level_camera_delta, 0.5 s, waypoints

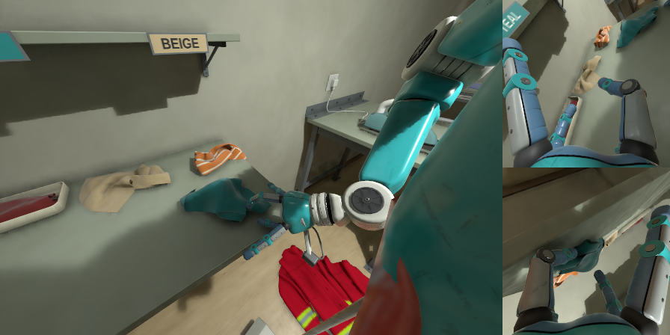R 14 320 238, -84 47 28, -45 -88 14, 40, tips 0 -27 123, 97 0 108, 0 26 123, -95 0 110. L -399 164 49, 26 31 91, 96 0 -27, 50, tips 0 32 123, 96 0 108, 0 -31 124, -96 0 109. Base. Head -45 38. Camera 1133, 0 62 79, 100 0 0

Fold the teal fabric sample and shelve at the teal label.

R457499518500502500501i500500501m500500500r499500498 L500500500500500500499t500500500i500500500m500501500r500500500 B500500500
